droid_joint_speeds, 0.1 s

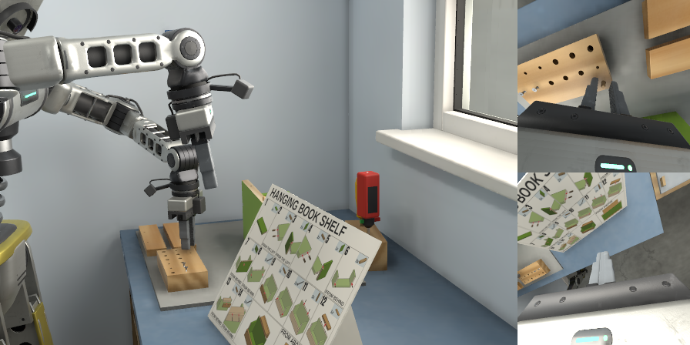R joints 123 60 -116 96 -79 83 34, 481 -330 350, 18 0 -98, 0 -100 0, 0. L joints 53 54 -80 106 63 -76 36, 388 237 65, 1 0 -100, 30 95 0, 22. Torso joints 485. Base. Camera 550 -1457 613, 1 98 -22, 100 -1 -3

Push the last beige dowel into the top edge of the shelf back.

[0.00, 0.00, 0.00, 0.00, 0.00, 0.00, 0.00, 1.00, 0.00, 0.00, 0.00, 0.00, 0.00, 0.00, 0.00, 1.00, 0.000, 0.000, 0.000, 0.00]
